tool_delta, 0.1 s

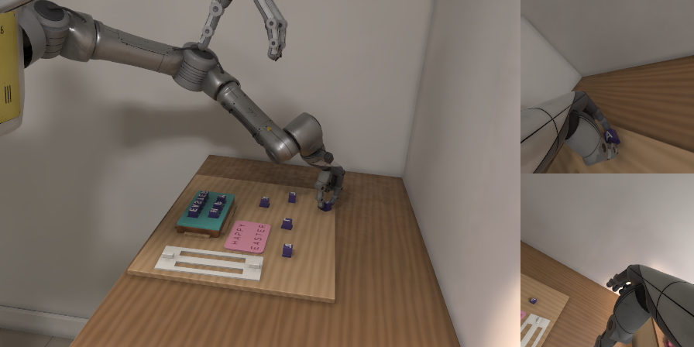R -24 110 931, 0 100 0, 96 0 -27, 104, tips 9 -10 133, 25 112 135, 7 113 135, -11 113 131. L 228 555 1398, 0 100 0, -74 0 -67, 15, tips 15 -29 134, 16 -72 135, 7 -47 80, -11 -43 71. Base. Camera 1431, 3 33 94, 100 -9 0

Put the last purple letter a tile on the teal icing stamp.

R500500500500500500500 L500500500500500500497t501496500i500503500m500500500r500500499
